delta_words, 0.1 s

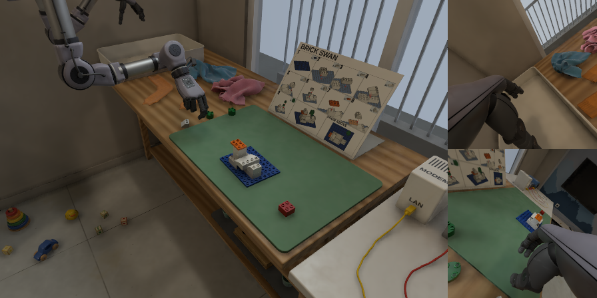R -104 546 963, 0 100 1, 65 0 -76, 42, tips 15 18 124, 23 75 125, 5 75 125, -11 40 66, -27 38 60. L -467 369 1587, 0 100 0, -82 0 -58, 96, tips 15 12 123, 26 -105 124, 5 -106 125, -16 -106 122, -40 -102 103. Base. Camera 631, -1 60 80, 100 1 0

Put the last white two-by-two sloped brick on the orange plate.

R left 15 down 10 away 13 cw 9 open 1t500500500i500500500r500500500l500500500 L right 0 tipaway 0t500500500i500500500m500500500l500500500 B500500500
